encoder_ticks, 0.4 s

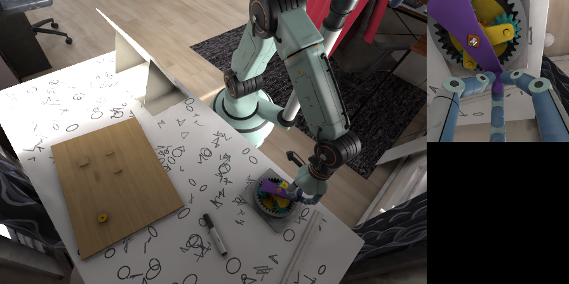R joints -58 11 109 -13 51 -62, 255 371 87, 0 4 -100, -61 79 3, 7, tips 0 -12 146, 10 6 146, -10 5 146. Torso joints 48. Base. Camera 686 252 753, -54 -26 -80, -54 84 9
1391,2170,3290,1896,2630,1337,7,0,-12,146,10,6,146,-10,5,146,48,0,0,2048

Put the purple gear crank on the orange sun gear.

1391,2172,3290,1895,2627,1338,12,0,8,134,-12,-10,129,14,-10,127,48,0,0,2048
